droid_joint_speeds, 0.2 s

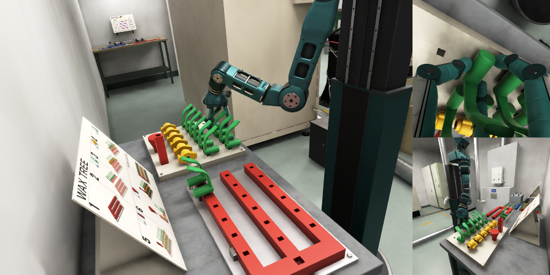R joints 45 8 108 -22 -84 -137, 345 -299 900, 11 3 -99, -1 100 3, 36, tips 0 -23 154, 25 14 155, -24 14 154. Torso joints 746. Base. Camera 688 685 1369, -26 -86 -44, -93 34 -13

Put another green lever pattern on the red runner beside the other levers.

[0.00, 0.00, 0.00, 0.00, 0.00, 0.00, 0.86, 0.000, 0.000, 0.000, 0.000, 0.000, 0.000, 0.000, 0.000, 0.000, 0.000, 0.000, 0.000, 0.00]
